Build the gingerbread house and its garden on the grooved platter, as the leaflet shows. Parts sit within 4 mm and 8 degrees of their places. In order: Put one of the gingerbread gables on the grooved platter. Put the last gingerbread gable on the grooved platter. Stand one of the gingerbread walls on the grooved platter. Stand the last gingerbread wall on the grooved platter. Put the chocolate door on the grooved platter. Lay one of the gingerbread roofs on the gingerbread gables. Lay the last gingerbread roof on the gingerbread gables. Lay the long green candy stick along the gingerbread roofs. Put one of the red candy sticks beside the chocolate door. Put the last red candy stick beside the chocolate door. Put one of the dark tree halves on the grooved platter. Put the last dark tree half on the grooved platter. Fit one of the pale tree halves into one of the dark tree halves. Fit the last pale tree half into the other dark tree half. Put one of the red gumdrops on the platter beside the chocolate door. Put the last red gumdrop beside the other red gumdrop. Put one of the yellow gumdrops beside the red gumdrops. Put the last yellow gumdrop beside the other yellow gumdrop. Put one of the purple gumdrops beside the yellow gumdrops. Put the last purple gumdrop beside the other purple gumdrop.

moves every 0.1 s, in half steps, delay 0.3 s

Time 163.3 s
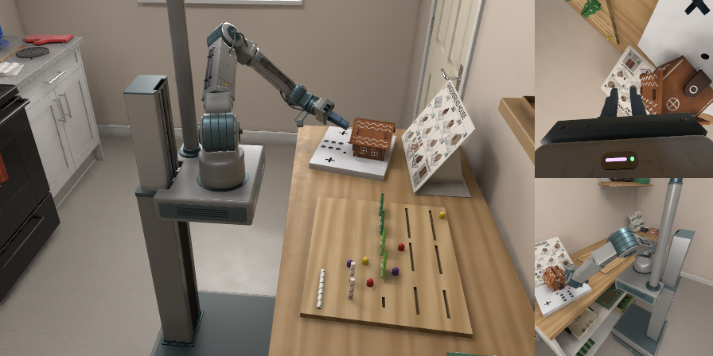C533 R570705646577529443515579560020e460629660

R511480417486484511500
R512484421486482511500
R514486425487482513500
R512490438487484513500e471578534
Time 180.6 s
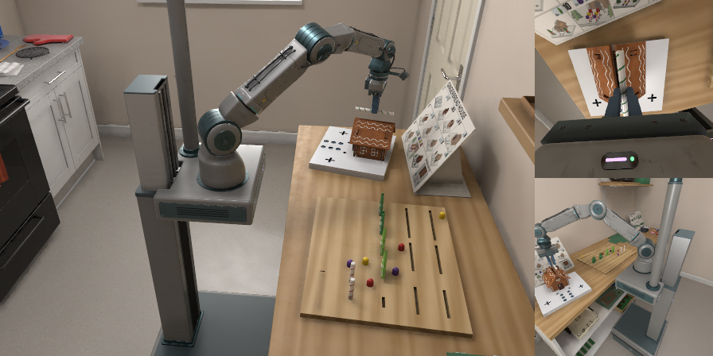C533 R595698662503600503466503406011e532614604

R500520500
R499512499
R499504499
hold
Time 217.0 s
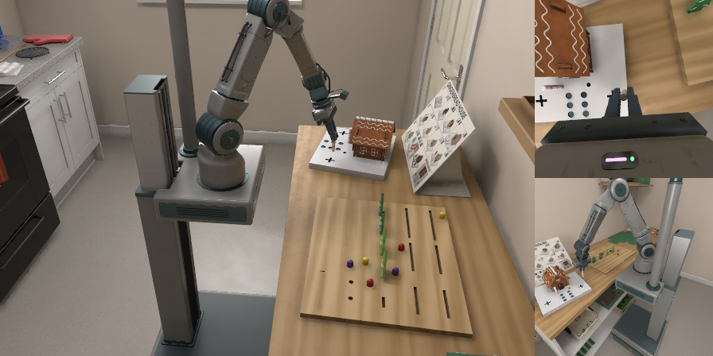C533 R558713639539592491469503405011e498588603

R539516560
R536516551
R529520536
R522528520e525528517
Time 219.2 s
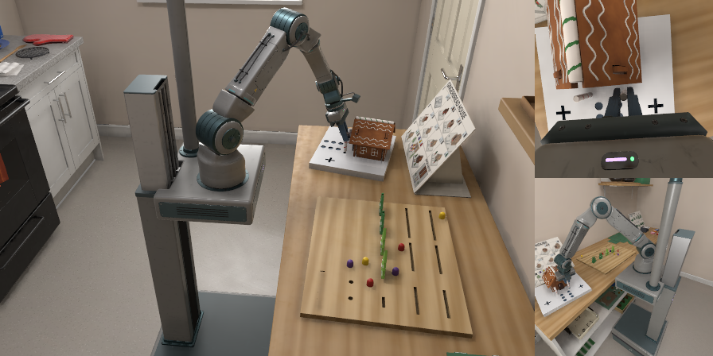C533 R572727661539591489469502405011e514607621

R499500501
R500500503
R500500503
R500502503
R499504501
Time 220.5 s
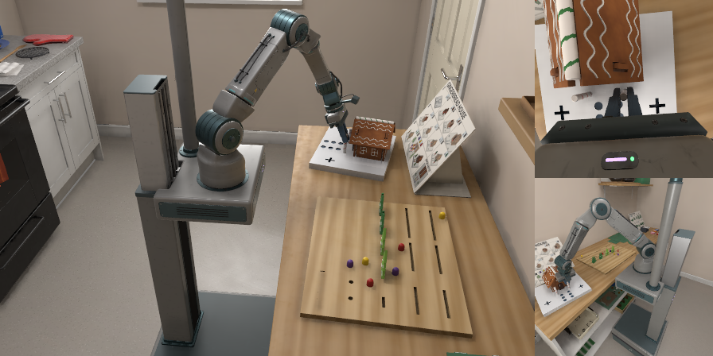C533 R572728661539591489469502405011e514608623

hold
hold
hold
hold
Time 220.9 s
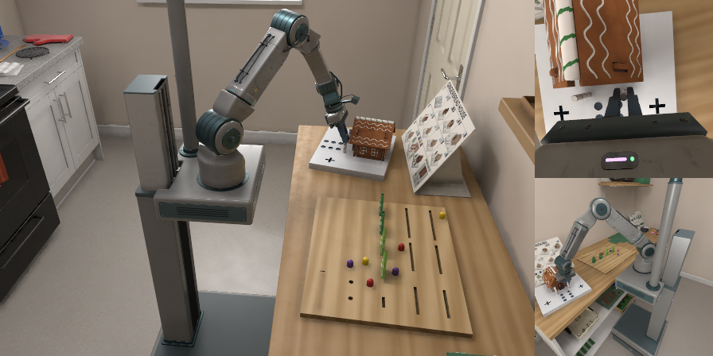C533 R572728661539591489469502405011e514608623

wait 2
R501500499
R501502499
R501504499
R503506500
hold
R503504500
R501506499
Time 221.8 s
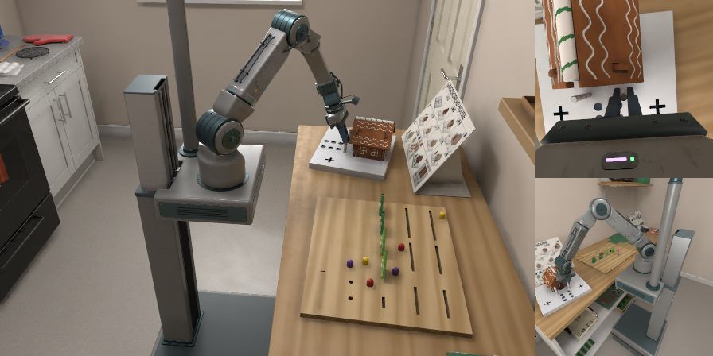C533 R572729661539591489469502405011e514608623

R500506500
R500504500
R500504500
R500506500
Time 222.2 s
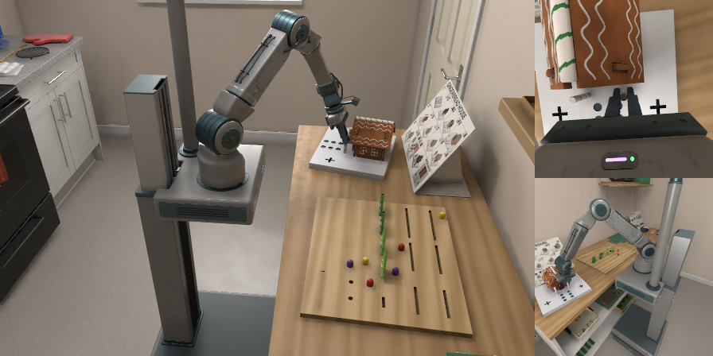C533 R572730661539592489469502405011e515609623

hold
R500504500
R500504500
R501504499
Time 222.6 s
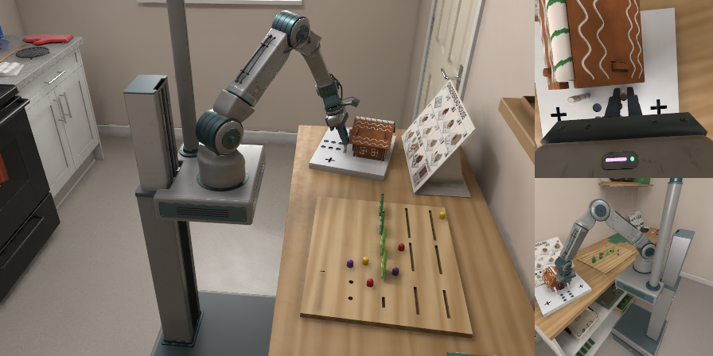C533 R572731661539592489469502405011e515609624

R501504499
R501504499
R501506499
R500500500
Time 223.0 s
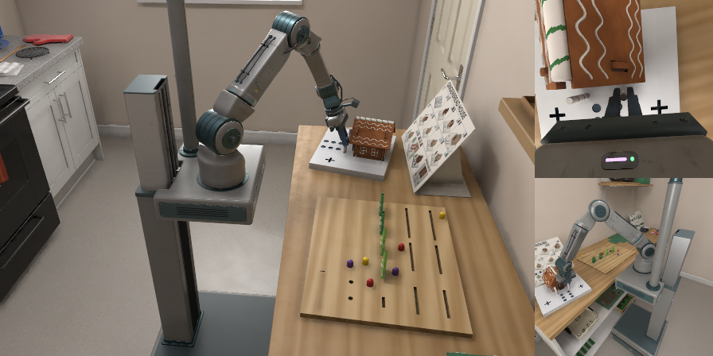C533 R572732661539592489469502405011e515610624

hold
R501500499
hold
hold
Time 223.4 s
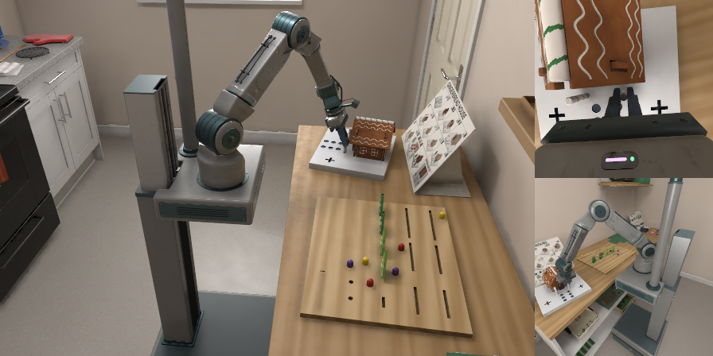C533 R572732661539592489469502405011e515610624

hold
R501500499500500500515
hold
hold
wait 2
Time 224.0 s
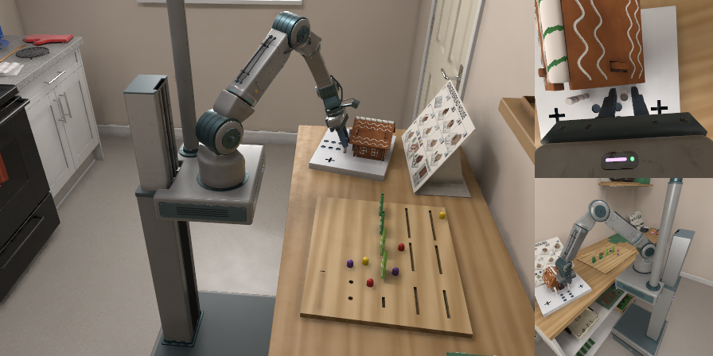C533 R572732661539592489469502405026e515610624

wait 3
R497494500
R496486501
R491476506
R489468506
R483460505
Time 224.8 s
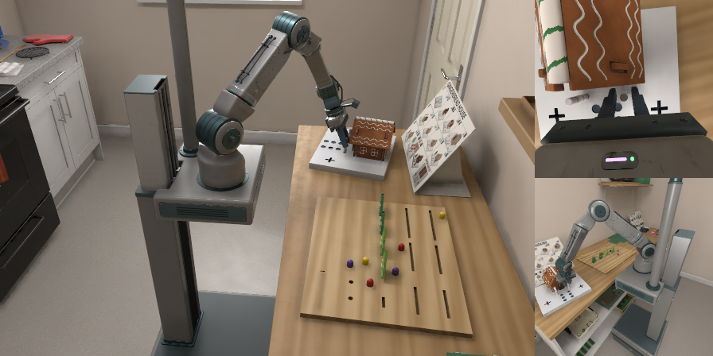C533 R572732661539592489469502405026e515610624

R480452505500502500500
R477454497501506501500
R479460481503512503500
R482474459506520506500
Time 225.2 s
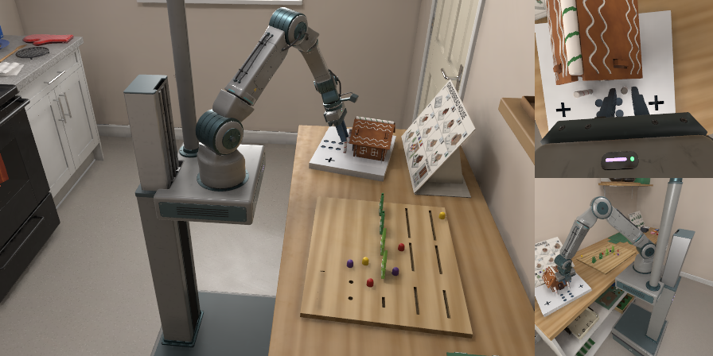C533 R570726662539592489469502405026e512606622

R484486443507526507500
R481494435507530510500
R478494432507534510500
R478490432507534510500
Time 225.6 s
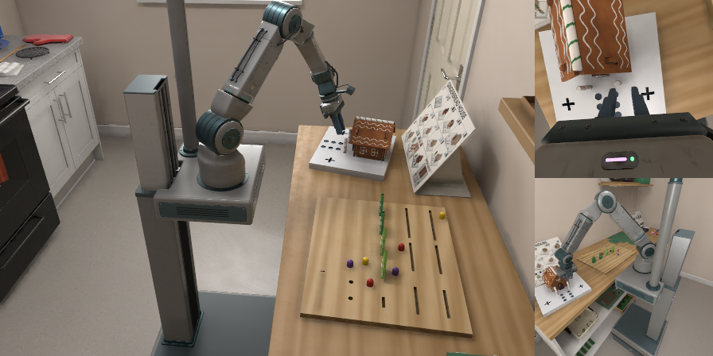C533 R565717658536592488461504408026e508600617

R481488429507534510500
R482490428508534509500
R485494428507534507500
R495496426507532507500
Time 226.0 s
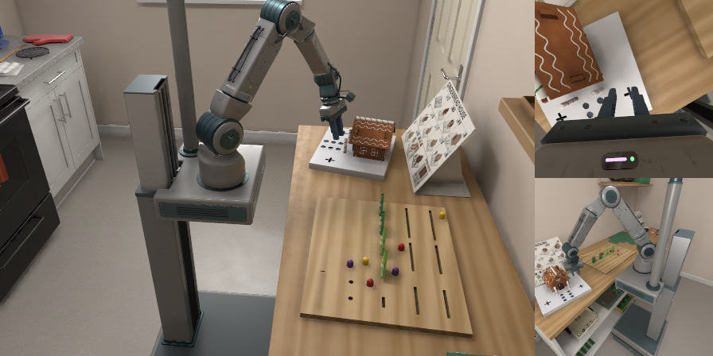C533 R561716645527595486441505420026e507595609

R505498425507532507500
R518502421507534507500
R528502417507534504500e519498454
R536504414508534503500
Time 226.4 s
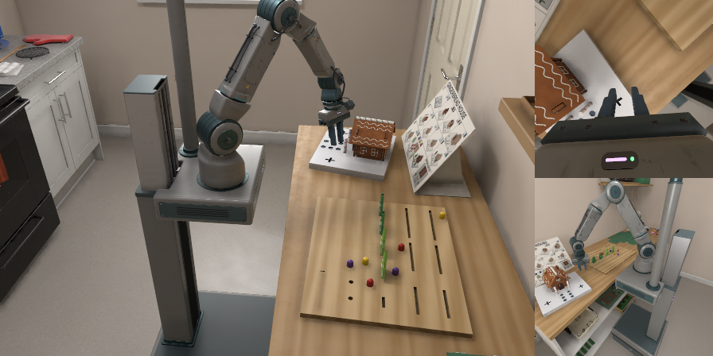C533 R558714630518597486423505436026e505590600

R542504414508534503500
R546506413508534503500
R549504413507534501500
R549506410507534501500
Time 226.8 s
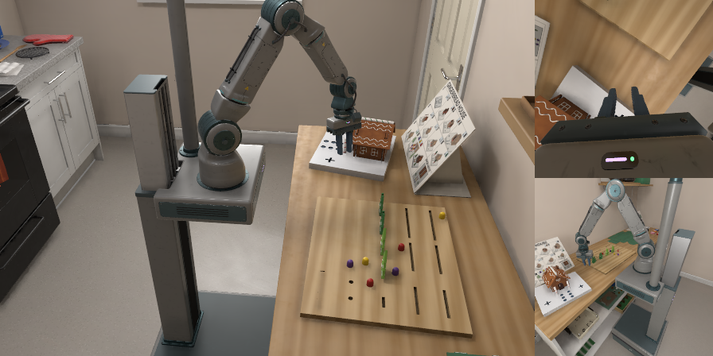C533 R564715613512599488410505457026e509590591

R550508409507534501500
R549508410507532501500
R546504413507530501500
R540502421506528500500
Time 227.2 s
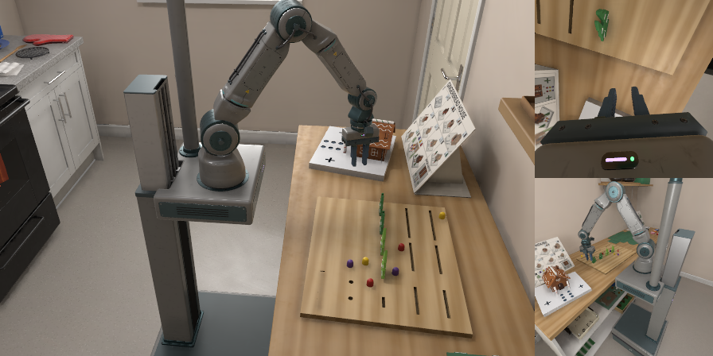C533 R574716595507599491402505481026e514592582

R535506430506526500500
R527510445504520501500
R522514459503514500500
R513518476501508499500
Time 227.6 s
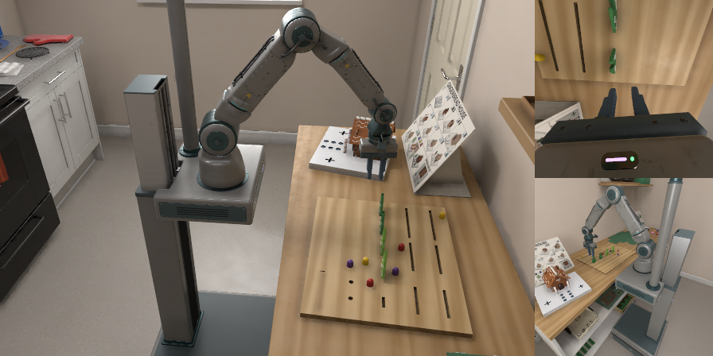C533 R583717577504600495400505503026e520596573

R503524492
R500520497500502500500
R499514501
hold
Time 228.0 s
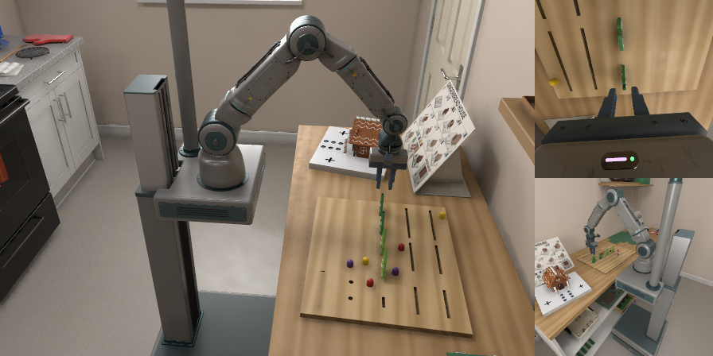C533 R588720568503600497401504515026e524599569

hold
hold
R500504497
R500510497
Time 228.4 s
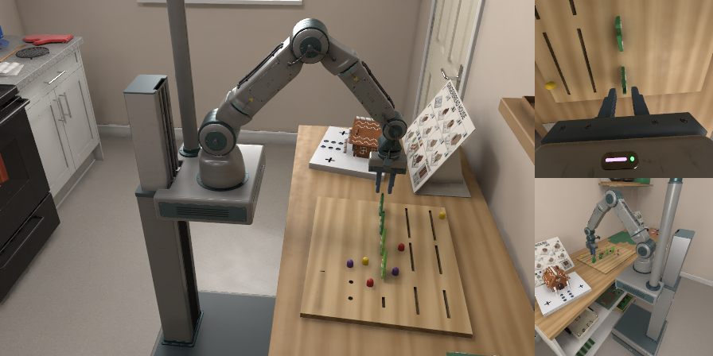C533 R588723568503600497401504516026e526601569

R500518500
R501522501
R500528503e516516493
R501532501
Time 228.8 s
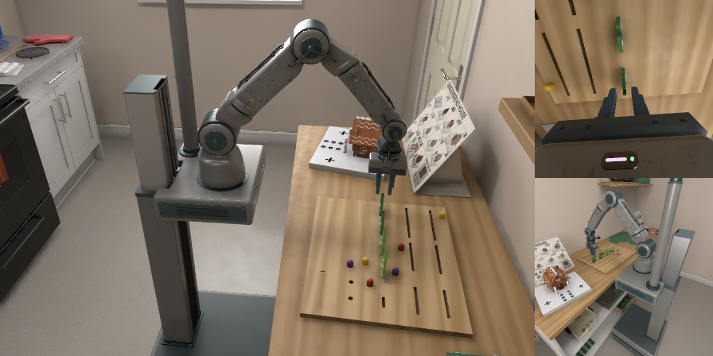C533 R588724568503600497401504515026e527601569

R501536501
R501534501
R500530500
R499522499
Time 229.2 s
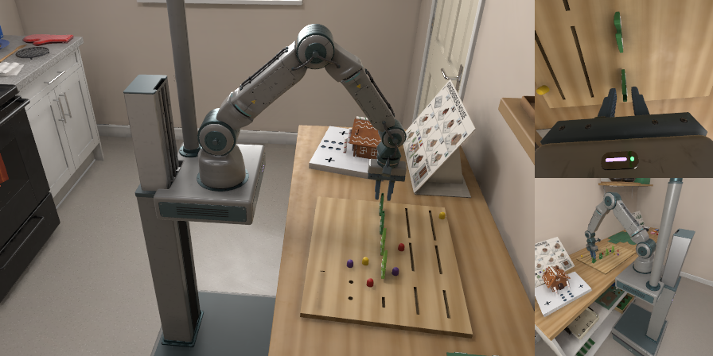C533 R588730568503600497401504516026e529604568

R499516499
R500508500
hold
hold
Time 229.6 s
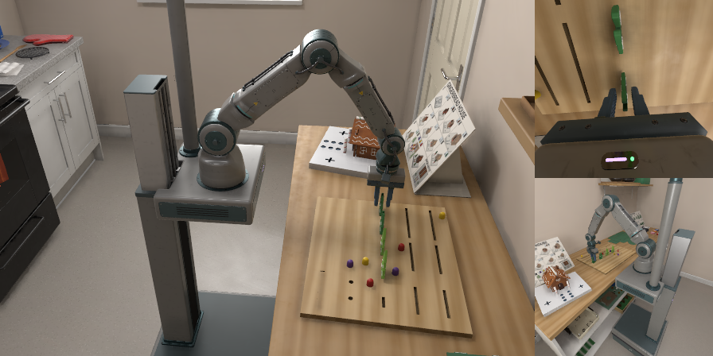C533 R588736568503600497401504515026e533608568

R500500500500500500495
hold
R500500500500500500495
hold
R500500500500500500495
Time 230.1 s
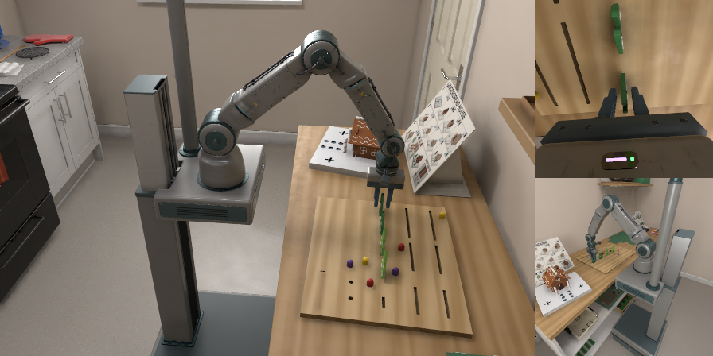C533 R588737568503600497401504515021e533608568

hold
R500500500500500500497
hold
R500500500500500500497
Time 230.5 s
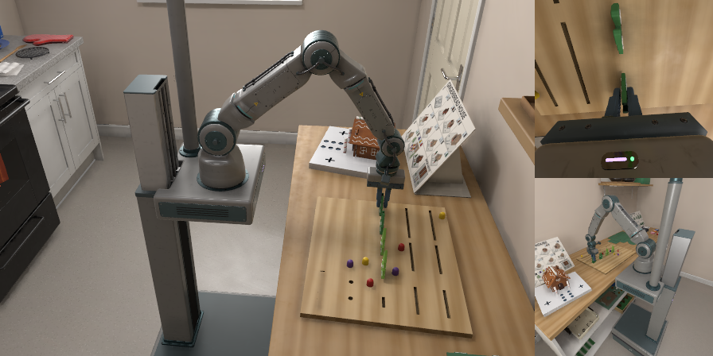C533 R588737568503600497401504515011e533609568

hold
hold
hold
R501492499
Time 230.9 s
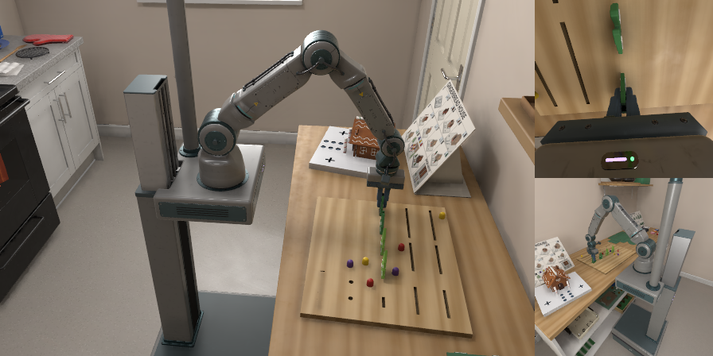C533 R588737568503600497401503515007e533609568

R503480500
R503468500
R503458503
R496454513
R484454530500502500500
R471462559500504500500
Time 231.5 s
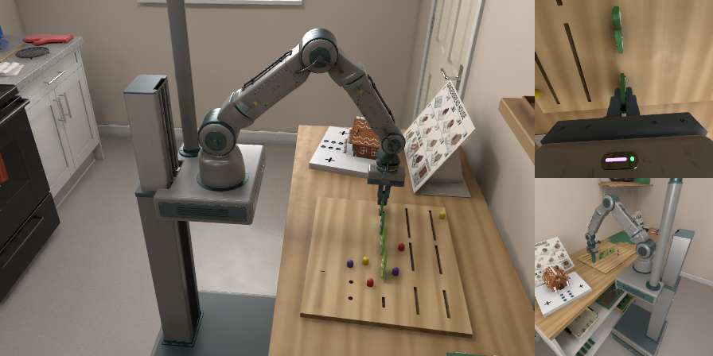C533 R588734568503600497401503515006e532607568

R460472584500506500500
R455480597500506500500
R455482597500506500500
R455484594500506500500e468480542
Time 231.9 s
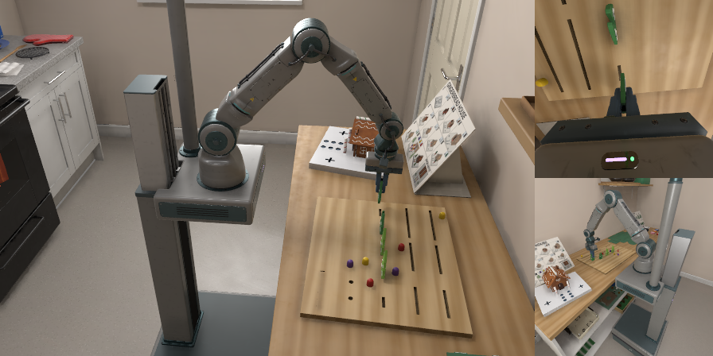C533 R585725575503600497401504517006e526600572

R455484591500506500500
R457484593500506500500
R457484596501506501500
R455484597501506501500
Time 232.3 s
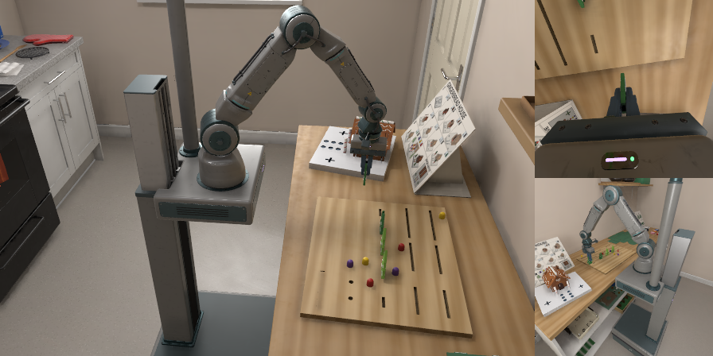C533 R576721594504600497402504521006e519595582

R454484596500506500500
R457484596500506500500
R462484599500506500500
R465484599501506501500
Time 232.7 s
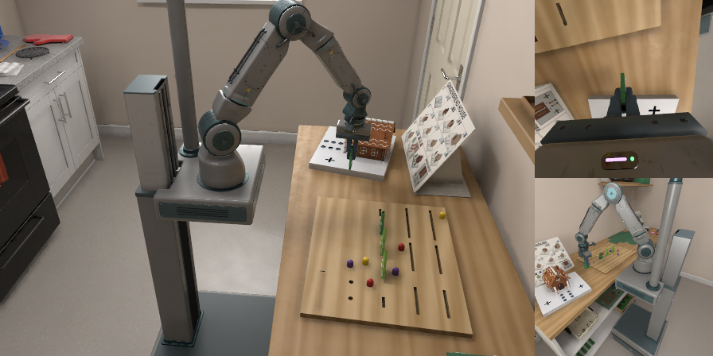C533 R567718614503600497403504525006e512592591

R464484597501504501500
R474486596500504500500
R486490597500504500500
R506492598e511524543
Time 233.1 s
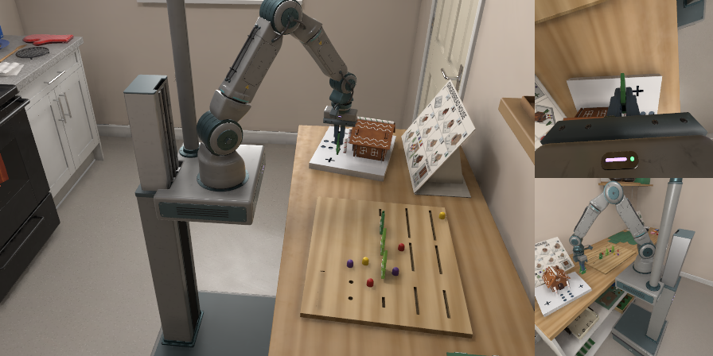C533 R558714634503600496405504530006e506591601

R519490596
R530490594
R534494592
R539498594
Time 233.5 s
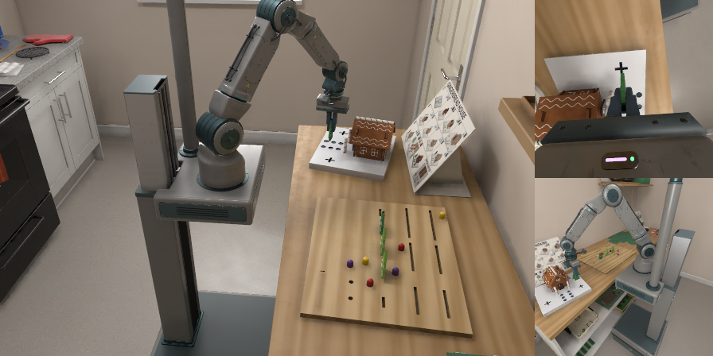C533 R555712654503600496405504532006e505594610

R541502597
R539506599
R537514595
R540528587501502499500
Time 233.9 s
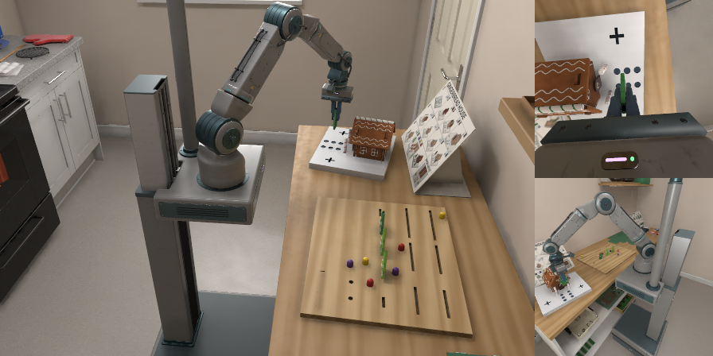C533 R561710674502600496405504532006e510603620

R543542575
R535550556
R521554533
R508550511
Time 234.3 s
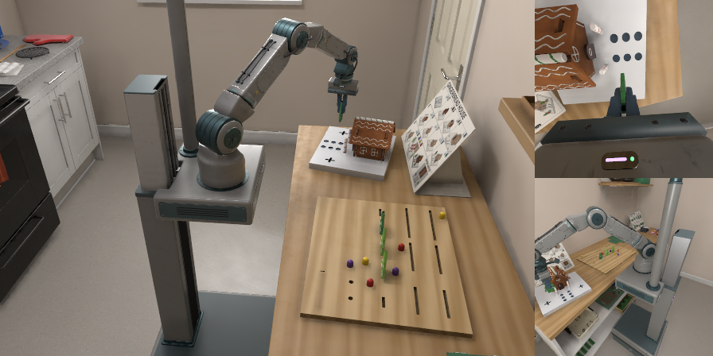C533 R569713694503600496406504533006e516619633

R501544501
R501530499
R499518499
hold
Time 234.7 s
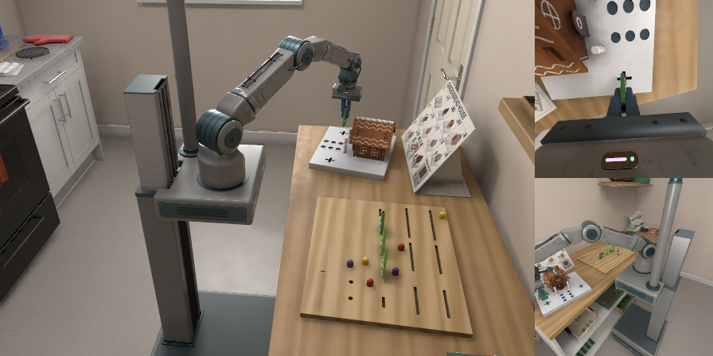C533 R574724702503600496406504533006e520634640

hold
hold
R501500499
hold
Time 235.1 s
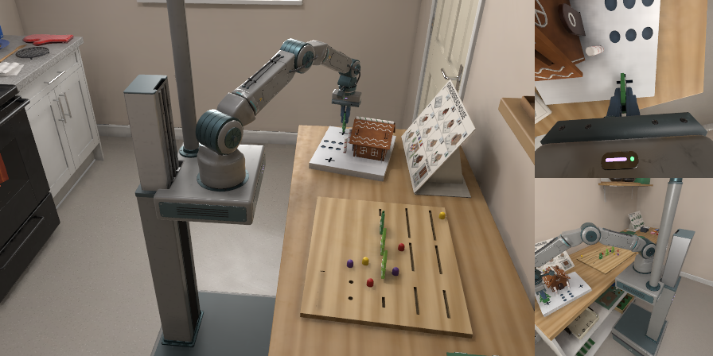C533 R574729702503600497406504533006e520636640

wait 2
R500504500
R500508500
R499510501
R497508500
R497506500e506504497
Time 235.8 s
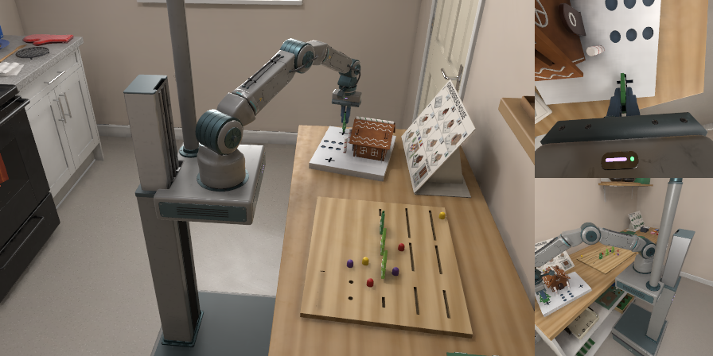C533 R574729702503600497406504533006e521636640

R497506500
hold
hold
hold
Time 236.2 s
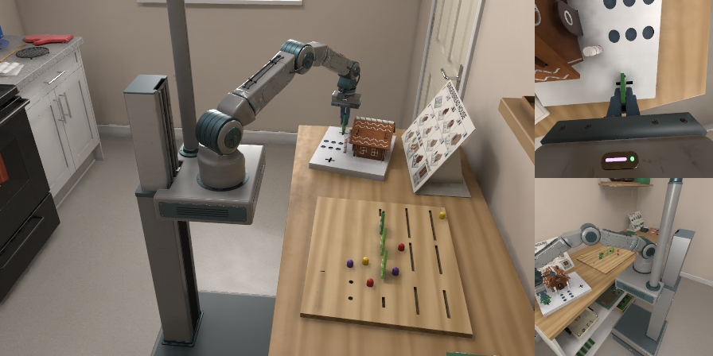C533 R574731702503600497406504533006e521637640

R501500499
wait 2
R500502497
hold
R500504500
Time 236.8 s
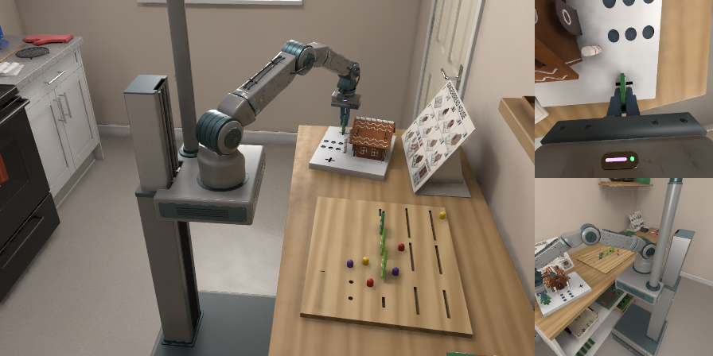C533 R574731702503600497406504533006e521637640

R500504500
R500506500
hold
R500504500
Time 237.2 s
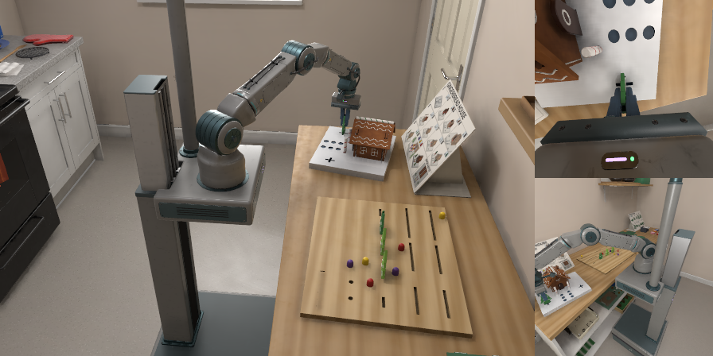C533 R574732702503600497406504533006e521637640

R499504499
R499504499
R499504499
R501506499
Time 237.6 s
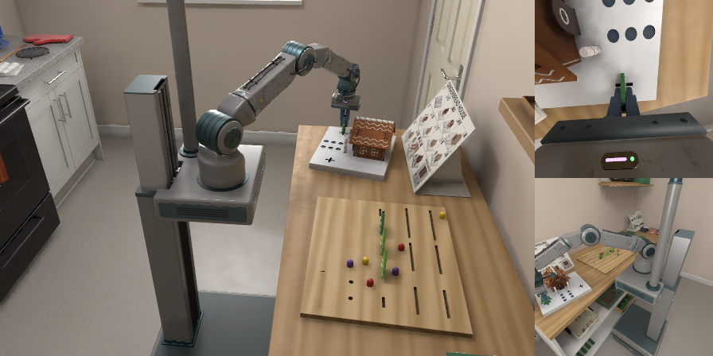C533 R574733702503600497406504533006e522638640

hold
R500502500
R500502500
R499504499
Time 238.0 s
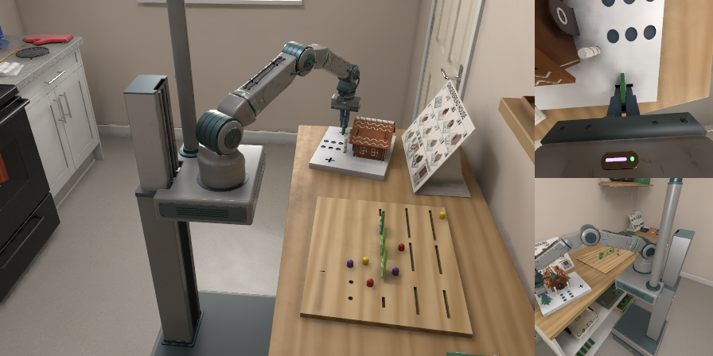C533 R574734702503600497406504533006e522638640

R499504499
R500504500
R501504499
R501506499
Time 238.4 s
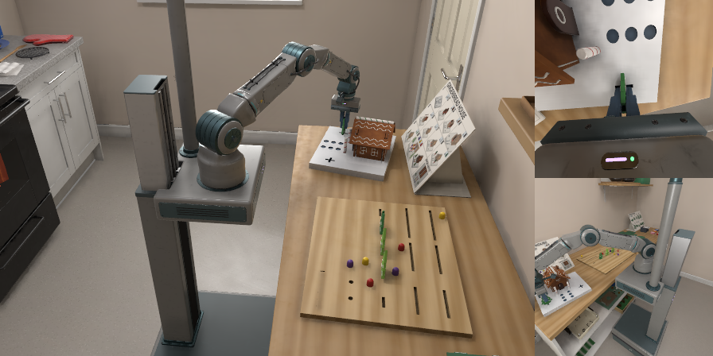C533 R574735702503600497406504533006e522639640

hold
R500504500
R500504500
R500506500
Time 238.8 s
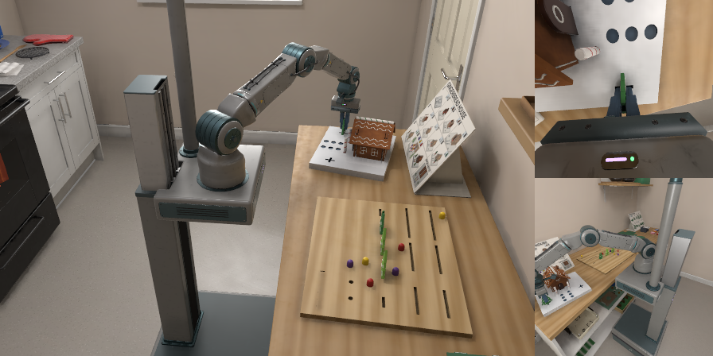C533 R574736702503600497406504533006e522639640

hold
R500500500
hold
hold
hold
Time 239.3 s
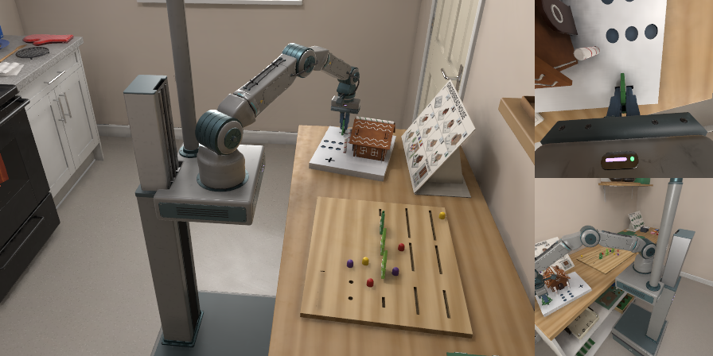C533 R574736702503600497406504533006e522640641

hold
hold
R500500500500500500519
hold
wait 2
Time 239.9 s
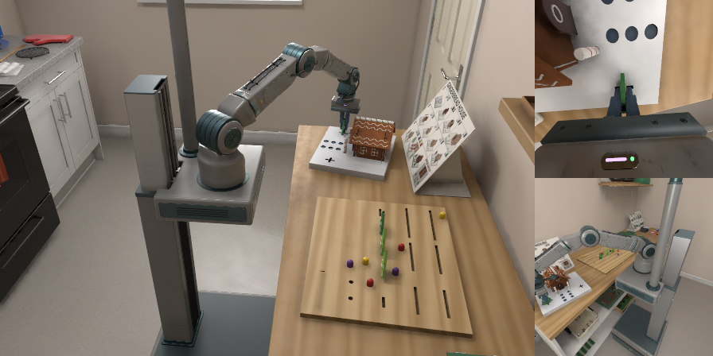C533 R574736702503600497406504533009e522640641

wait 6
R499500499
hold
hold
R500496500
R500490500
R500482500
R500470500
R499456501
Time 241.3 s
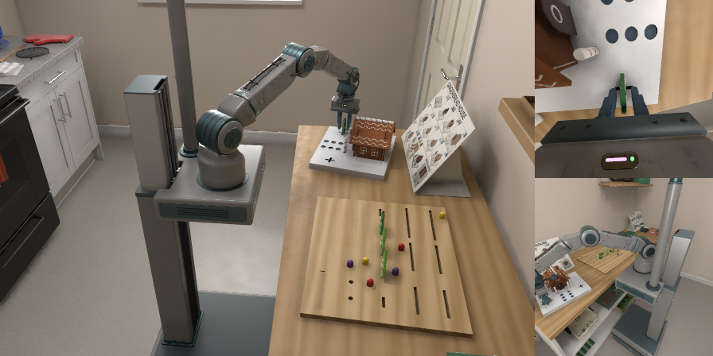C533 R573736702503600497406504533025e522639641

R499442499
R496434493
R488442476
R476454453
